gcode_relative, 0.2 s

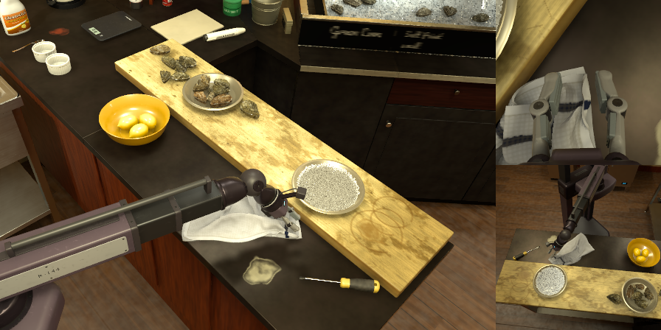R 354 -714 28, -8 -68 -72, -99 12 0, 29. Camera -454 -525 1093, 69 -3 -72, 2 -100 6

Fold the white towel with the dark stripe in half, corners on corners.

G91 G1 X-2.2 Y-10.0 Z-14.2 A6.5 B-0.7 C3.6 S0.1
